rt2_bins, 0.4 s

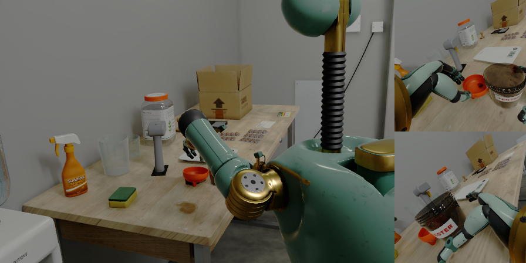R 627 -27 52, 44 88 -17, 90 -44 0, 81, tips 12 -31 89, 18 110 90, 3 110 91. L 603 88 127, 29 -34 -89, -92 -35 -17, 27, tips 13 -19 105, 18 -59 105, 4 -59 105. Camera -534 519 575, 90 -34 -28, -38 -92 -7

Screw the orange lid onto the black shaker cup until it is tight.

0 128 128 128 128 128 128 0 128 128 128 128 128 128 128 128 128 146 115 97 163 147 84 167 128 128 128 128 128 128 128 128 128
